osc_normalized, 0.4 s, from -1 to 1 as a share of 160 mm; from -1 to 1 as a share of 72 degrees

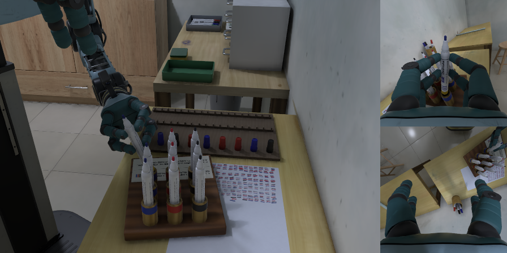R 536 -221 1137, 0 0 -100, 0 100 0, 112, tips 19 -66 131, 19 66 131, -19 66 131, -19 -66 131. L 447 12 900, 83 -56 -1, -53 -79 -32, 11, tips 19 16 130, 19 -11 131, -19 -11 131, -19 17 131. Base. Camera 822 -383 1241, -47 72 -51, 84 55 0

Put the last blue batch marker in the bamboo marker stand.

[0.000, 0.000, 0.000, 0.000, 0.000, 0.000, -1.00, 0.000, 0.000, 0.000, 0.000, 0.000, 0.000, 0.000, 0.000, 0.000, 0.000, 0.000, 0.000, 0.023, 0.036, -0.017, -0.073, 0.047, 0.000, 1.00, 0.000, 0.000, 0.000, 0.000, 0.000, 0.000, 0.000, 0.000, 0.000, 0.000, 0.000, 0.000, 0.000, 0.000, 0.000]
